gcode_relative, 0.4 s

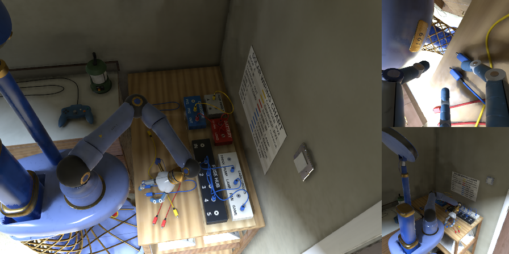R 305 3 831, -68 4 -73, 73 -5 -68, 65, tips 0 -40 147, 35 20 147, -35 20 146. Base. Camera 350 -536 2098, 12 55 -83, 99 -15 4

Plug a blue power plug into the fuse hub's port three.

G91 G1 X1.1 Y0.8 Z-2.6 A-0.1 B-0.6 C0.4 S42.8
M100 (thumb) 0.0 11.9 0.1
M100 (index) -11.0 -6.3 0.1
M100 (middle) 9.6 -5.4 0.1
